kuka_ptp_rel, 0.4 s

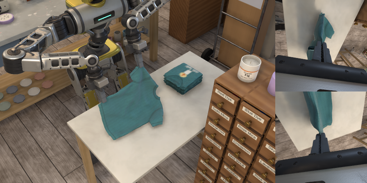R joints 104 61 -109 132 -104 75 -19, 378 -210 173, 26 1 -97, 97 3 26, 2. L joints 122 16 -108 120 -84 72 12, 361 16 246, 30 1 -95, 95 3 30, 3. Torso joints 435. Base. Camera 1237 -656 1139, -58 43 -70, 62 79 -2

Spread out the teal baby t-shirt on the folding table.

R: PTP_REL {A1 -3.94, A2 0.65, A3 -2.06, A4 2.45, A5 -2.45, A6 -1.04, A7 2.32}
R: GRIP(0.0)
L: PTP_REL {A1 -3.00, A2 -1.28, A3 -1.29, A4 3.22, A5 -1.24, A6 -1.78, A7 4.05}
L: GRIP(0.2)
